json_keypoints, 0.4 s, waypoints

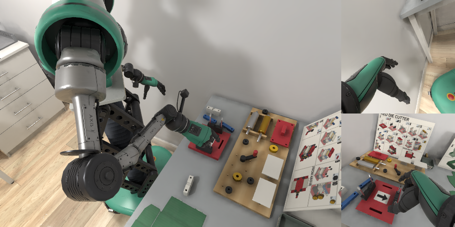R 325 -233 892, 32 31 -89, 70 -71 1, 56, tips 15 -2 124, 15 95 125, 6 44 74, -10 41 65, -22 39 59. L 184 247 745, 0 0 -100, -100 0 0, 96, tips 15 12 123, 21 -106 124, 4 -106 125, -13 -107 122, -28 -104 102. Base. Camera 126 -722 1579, 10 69 -72, 97 -24 -9
{"right": {"points": [286.5, -270.5, 999.1, 298.5, -206.5, 891.4, 351.9, -260.4, 892.1], "thumb": [15.2, -1.5, 124.3], "index": [15.4, 95.0, 125.4], "middle": [6.1, 43.6, 74.3], "ring": [-9.7, 40.6, 65.5], "little": [-21.7, 39.3, 59.3]}, "left": {"points": [184.2, 246.3, 864.6, 126.3, 246.6, 744.5, 242.3, 246.4, 744.7], "thumb": [15.0, 12.0, 123.1], "index": [21.1, -105.7, 124.2], "middle": [4.0, -106.2, 125.3], "ring": [-12.5, -106.9, 121.5], "little": [-28.2, -104.4, 102.2]}, "base": [0.0, 0.0, 0.000]}

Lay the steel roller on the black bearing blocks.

{"right": {"points": [371.5, -229.8, 1045.6, 378.8, -183.8, 928.7, 431.6, -238.0, 935.4], "thumb": [15.3, -1.6, 124.3], "index": [15.4, 95.6, 125.4], "middle": [6.1, 43.9, 74.3], "ring": [-9.5, 40.5, 64.8], "little": [-21.3, 39.3, 58.8]}, "left": {"points": [184.5, 246.3, 864.4, 126.6, 246.6, 744.4, 242.6, 246.4, 744.5]}}
